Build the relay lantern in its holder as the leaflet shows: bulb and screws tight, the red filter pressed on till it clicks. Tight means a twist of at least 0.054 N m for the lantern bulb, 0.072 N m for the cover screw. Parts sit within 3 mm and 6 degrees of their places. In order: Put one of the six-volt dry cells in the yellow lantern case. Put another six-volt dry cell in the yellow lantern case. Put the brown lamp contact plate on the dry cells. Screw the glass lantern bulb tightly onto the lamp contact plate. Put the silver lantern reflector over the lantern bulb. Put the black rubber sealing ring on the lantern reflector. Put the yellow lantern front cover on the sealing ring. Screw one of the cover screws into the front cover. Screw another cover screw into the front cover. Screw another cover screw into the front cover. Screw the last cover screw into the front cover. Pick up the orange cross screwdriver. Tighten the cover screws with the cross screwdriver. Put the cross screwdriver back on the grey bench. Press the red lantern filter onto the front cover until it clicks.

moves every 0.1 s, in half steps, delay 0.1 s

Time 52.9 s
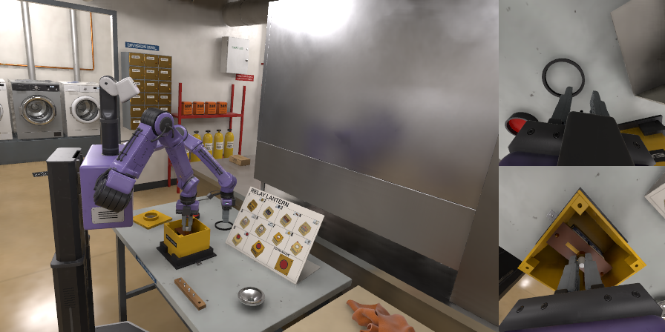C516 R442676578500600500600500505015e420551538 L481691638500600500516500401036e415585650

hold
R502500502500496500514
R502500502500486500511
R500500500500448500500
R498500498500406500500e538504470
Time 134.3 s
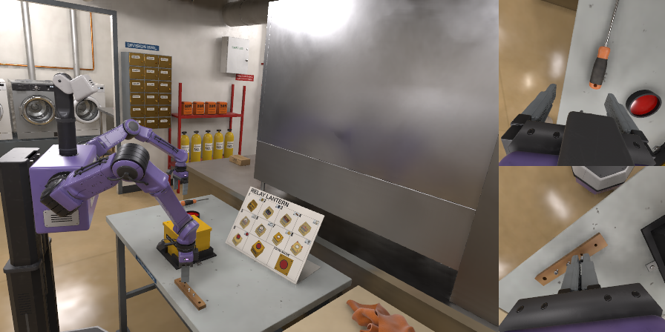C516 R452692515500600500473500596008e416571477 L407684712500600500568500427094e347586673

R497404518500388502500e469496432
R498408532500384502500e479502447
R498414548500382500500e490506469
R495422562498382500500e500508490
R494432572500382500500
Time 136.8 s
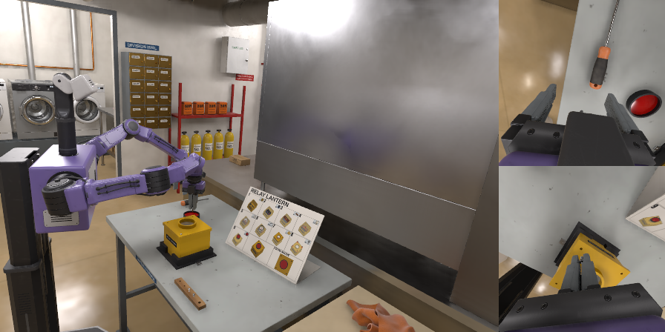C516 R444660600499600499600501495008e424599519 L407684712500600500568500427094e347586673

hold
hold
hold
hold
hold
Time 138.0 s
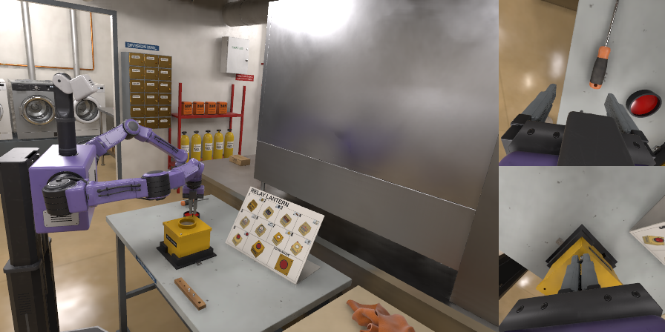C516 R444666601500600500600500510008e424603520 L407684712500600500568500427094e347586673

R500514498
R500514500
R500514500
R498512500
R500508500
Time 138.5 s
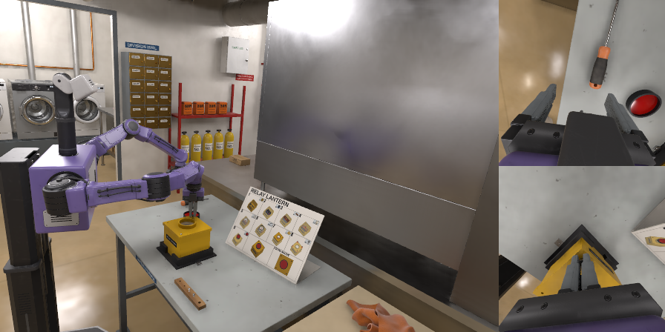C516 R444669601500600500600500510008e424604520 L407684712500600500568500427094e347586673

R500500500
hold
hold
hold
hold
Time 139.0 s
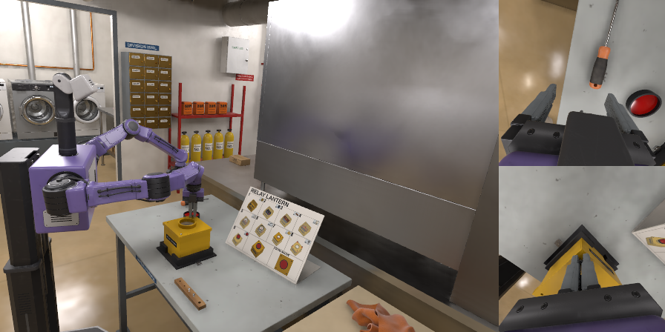C516 R444669601500600500600500510008e424605520 L407684712500600500568500427094e347586673

hold
R500500500500544500500
R500500500500590500500
R500500500500624500500e494468506
R500500500498632500500
R500500500498632500500e492472510
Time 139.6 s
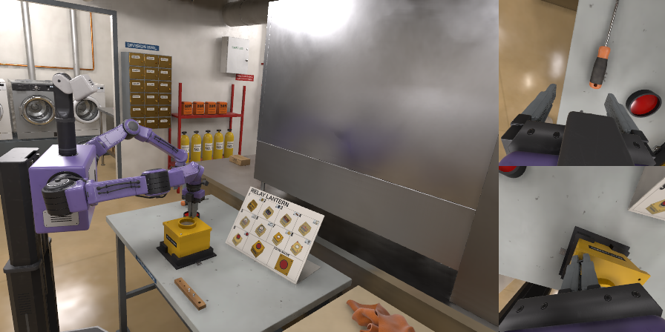C516 R444669601500600500590500457008e423601520 L407684712500600500568500427094e347586673

R500500500498632498500
R502500500500632498500
R502500500500634498500e487468511
R502500500500634498500
R502500498500634500500
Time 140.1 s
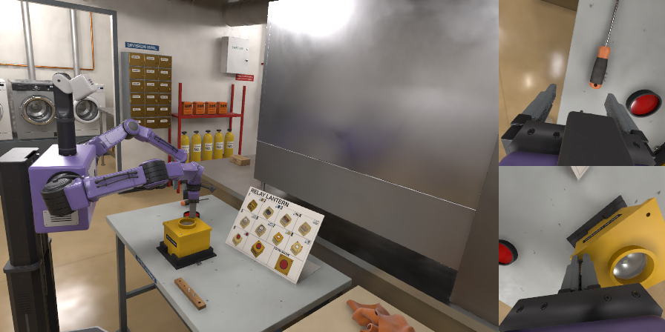C516 R444669601500600500510500400008e421594523 L407684712500600500568500427094e347586673

R502500498500632500500e483468515
R502500498498632500500
R502500498498632498500
R502500498498634498500e479474519
R502498498500634498500
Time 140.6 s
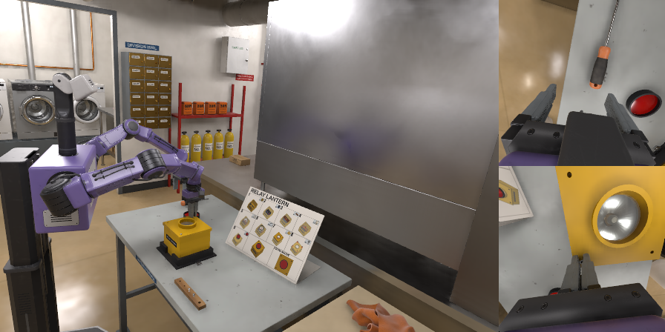C516 R444669601500600500420500440008e417587526 L407684712500600500568500427094e347586673

R500498498500634500500
R500498500500632500500
R500498500500632500500
R500498500500632498500
R500498500500634498500e475482523
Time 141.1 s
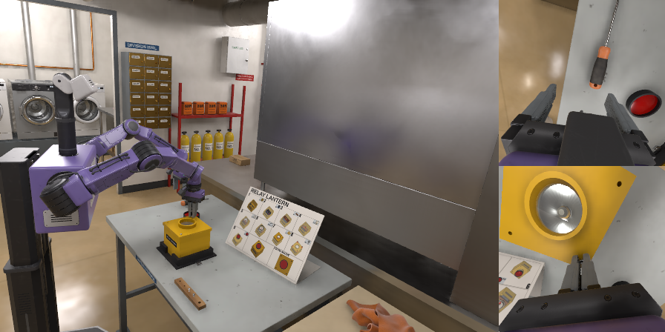C516 R444670601500600500408500539008e412581531 L407684712500600500568500427094e347586673

R500498500500634498500e485490513
R500498498500632500500e496498504
R500498500500632500500e498500500
R500498500500632500500e498498502
R500498500500634498500e500498500
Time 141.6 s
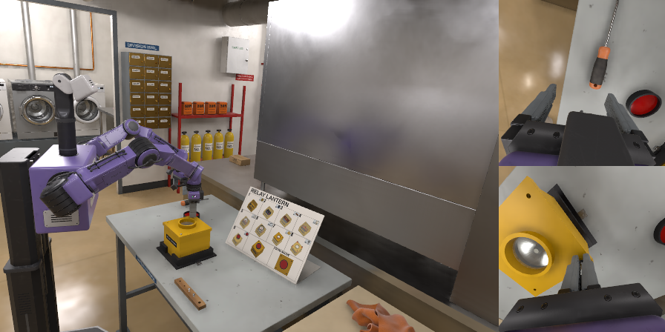C516 R444670601500600499486501599008e408579534 L407684712500600500568500427094e347586673

R500498500500634498500e500498500
R500498500502634498500e500498498
R500498500502632500500
R500498500502632500500
R500498500500626500500e475488521
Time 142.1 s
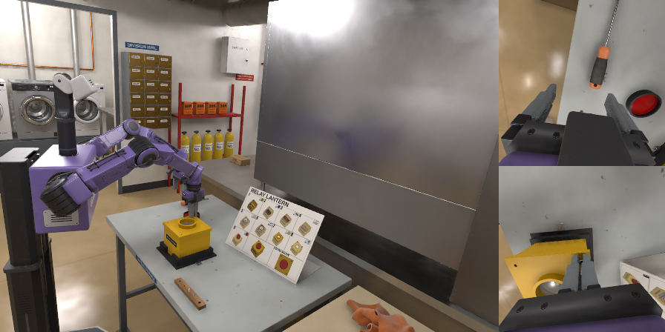C516 R444670601500600500578500563008e408578534 L407684712500600500568500427094e347586673

R500498500500588498500
R500498500500544498500
hold
hold
hold
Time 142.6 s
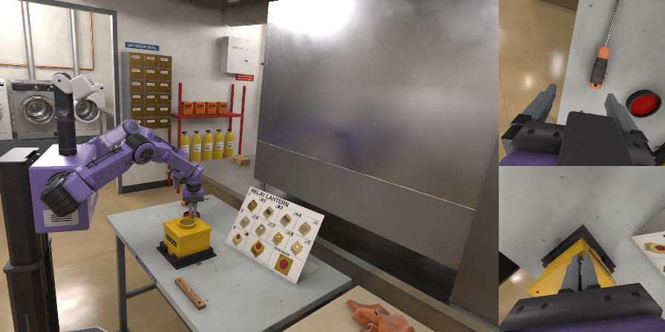C516 R444670601500600500598500518008e404577537 L407684712500600500568500427094e347586673

R500498500500498500515
R500498500500488500509
R500498500500450500500
R500502498500410500500
R500502498500382500500e531516476
R500502498500374502500
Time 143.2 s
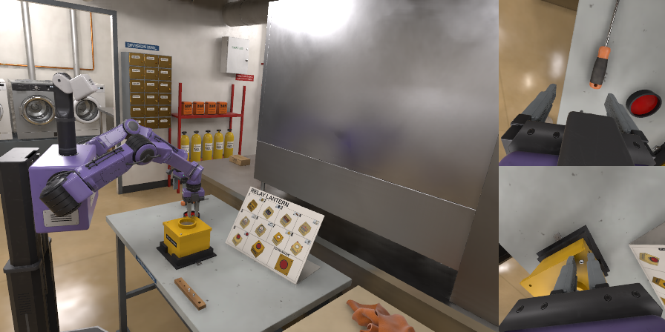C516 R444669601500600500590500543023e406577536 L407684712500600500568500427094e347586673

R500500500500372502504
R500500500500372500500
R500500500500372500500e527522477
R500500500500372500500
R500500500500372500500
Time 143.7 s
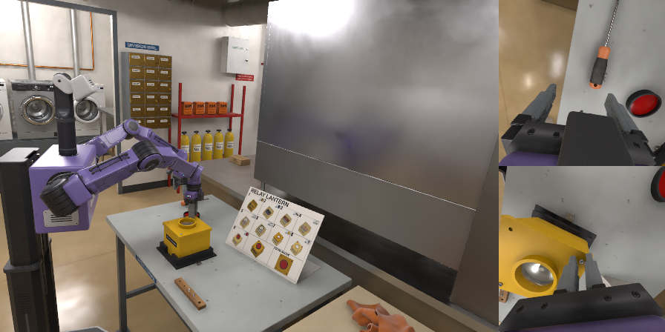C516 R444670601500600500513500599017e412581530 L407684712500600500568500427094e347586673

R500500498500372500500e525528479
R500500498500372500500
R500500498500372500500
R500500500500372500500e521532483
R500500500500372500500
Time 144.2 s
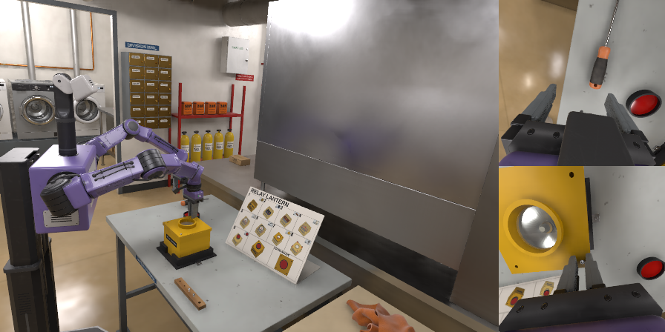C516 R444669601500600500424500565017e417587526 L407684712500600500568500427094e347586673

R500500500500372500500
R500500500500372500500e515530489
R498502500498372500500
R500500500500372500500e514538491
R500500498500372500500
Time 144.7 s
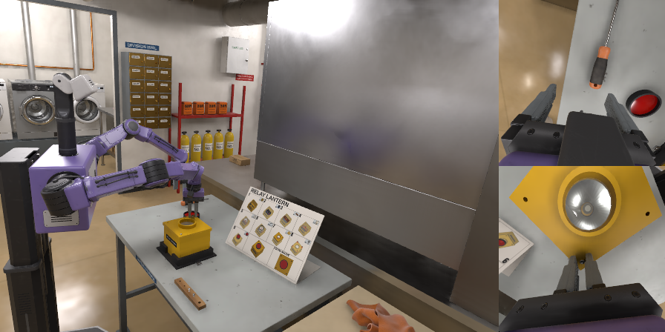C516 R444670601500600500404500472017e421594523 L407684712500600500568500427094e347586673

R500500498500372500500
R500500498500372500500e508532490
R500500500500372500500
R500500500500374500500
R500500500500372500500e506534496
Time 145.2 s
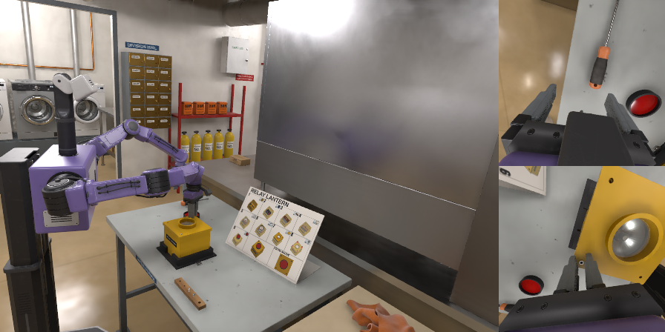C516 R444669601500600500472500404017e423601520 L407684712500600500568500427094e347586673

R500502500500372500500
R500502500500372500500
R500502498500372500500e504532496
R500500500500372500500
R498500500500372502500
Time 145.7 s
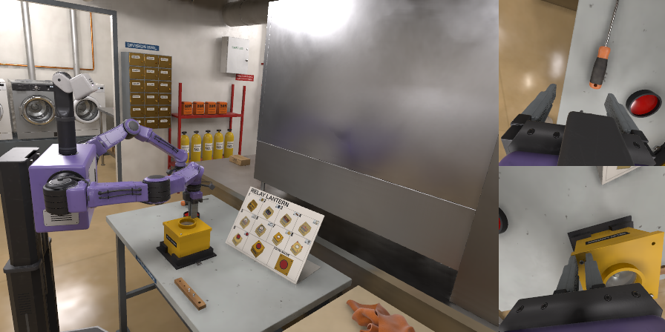C516 R444670601500600499565499424017e424608520 L407684712500600500568500427094e347586673

R500500500500372502500e498528496
R498500500500372502500
R500500500500380500500e498530498
R500500500500416500500
R500500500500458500500
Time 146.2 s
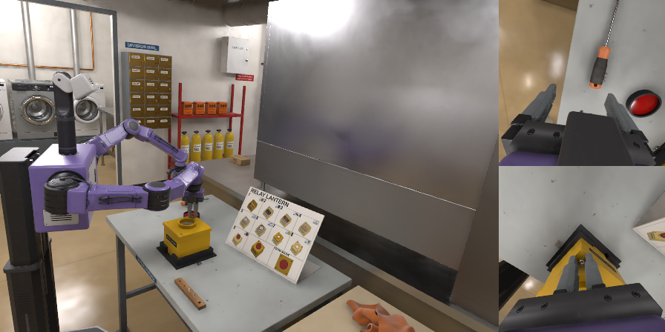C516 R444670601500600499599500512017e424614519 L407684712500600500568500427094e347586673

hold
hold
hold
R500500500500504500483
R500500500500514500500
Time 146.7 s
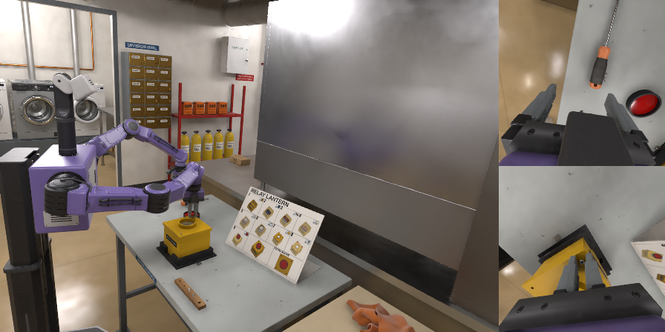C516 R444670601500600499595500530017e424616519 L407684712500600500568500427094e347586673

R500500500500550500500
R500500500500590500500e500482496
R500500500500618500500
R500500500500626498500e502476498 Le502498498
R500500500500628498500
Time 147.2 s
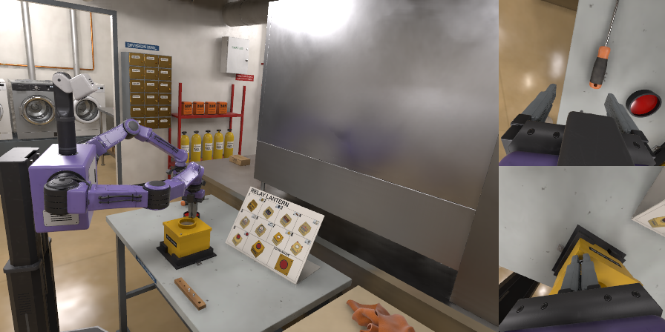C516 R444670601500600500597500475008e424613519 L407684712500600500568500427094e347586673

R500498500500628498500
R500498500500628500500e498472498
R502498498500628500500
R502498498500628500500
R502498498500628498500e498472504
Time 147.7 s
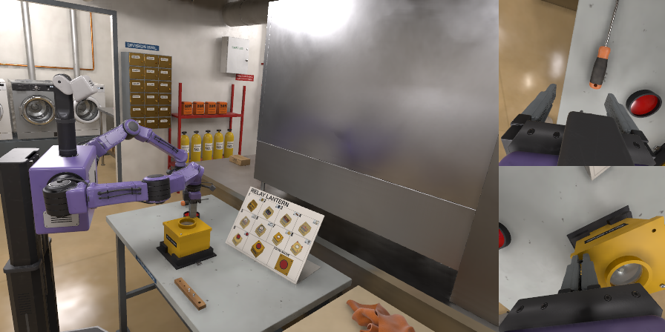C516 R444670601499600500532500405008e424606520 L407684712500600500568500427094e347586672

R502498498498628498500
R502498498498628498500
R502498498500628500500e494470508
R502498498500628498500
R502498498500628500500
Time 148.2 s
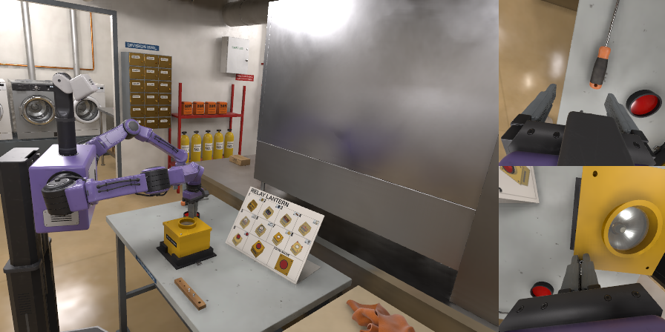C516 R444670601500600500438500421008e423599521 L407684712500600500568500427094e347586672

R502498498498628500500e487468511
R502498498498628500500
R500498498498630500500e485470513
R500498498500630498500
R500498498500628498500e483468513
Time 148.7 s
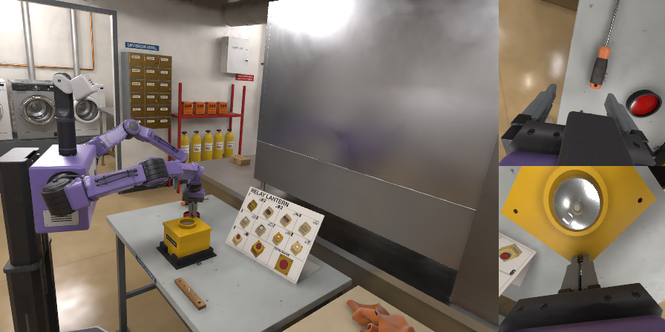C516 R444670601500600500400500510008e420593523 L407684712500600500568500427094e347586672

R500498498500628498500
R500498498500628500500e483474517
R500496498500628500500
R500496498500628500500
R500496498500628500500e477474521
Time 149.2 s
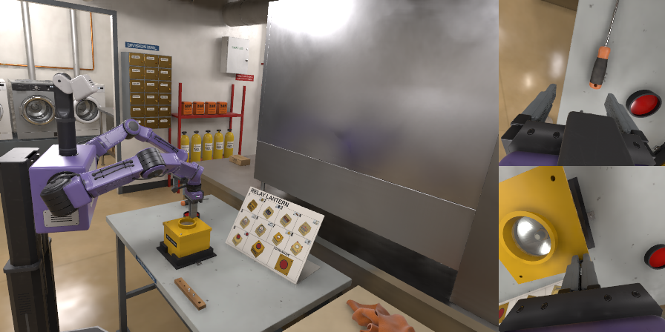C516 R444670601500600500454500589008e416586527 L407684712500600500568500427094e347586672

R500496500500628500500
R500496500500628500500
R500496500500628500500e473478523
R500496500500628498500
R500496500500628498500
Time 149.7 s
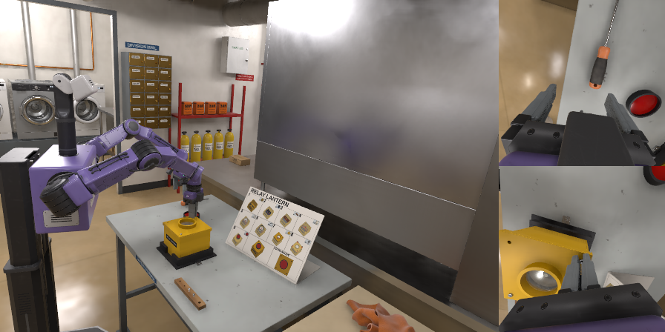C516 R444670601500600500549500587008e411580532 L407684712500600500568500427094e347586672

R500496500500628498500e471482527
R500496500500620500500
R500496502500584500500
hold
hold
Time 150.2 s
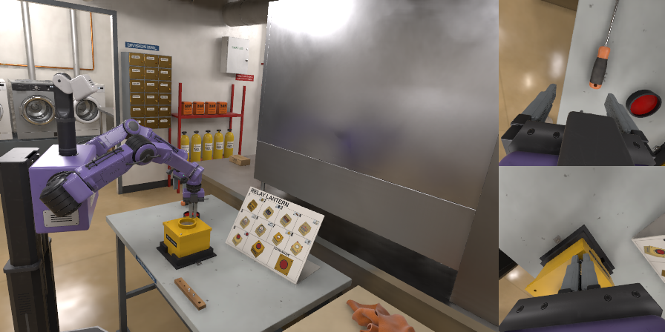C516 R444670600500600500598501520008e405577537 L407684712500600500568500427094e347586672

hold
hold
R500496502500496500515
R500496502500486500509
R500496500500450500500
R500500498500410500500e523508479
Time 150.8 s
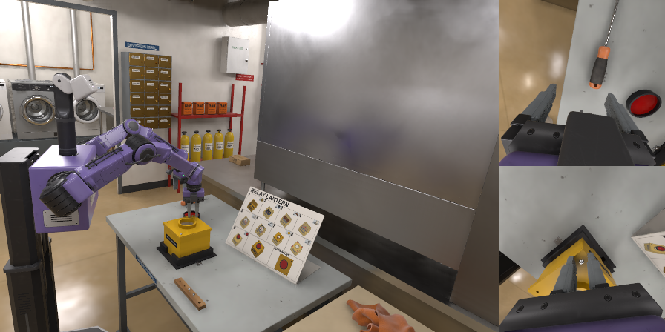C516 R444669601500600499598500520016e404577537 L407684712500600500568500427094e347586672

R500502498500382500500
R500500498500372500500
R500500498500372500500e531520474
R500500500500372500500
R500500500500372502500
